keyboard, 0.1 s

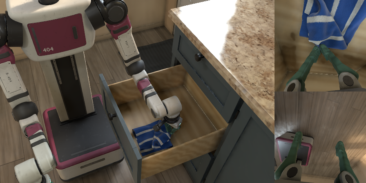R -326 972 348, 0 100 0, -92 0 -39, 100. L 168 1027 679, 9 99 9, -77 1 63, 2. Camera 1506, 1 74 67, 100 -1 0

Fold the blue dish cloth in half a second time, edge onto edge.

L> a10 r12 w3 q3 j1 x2
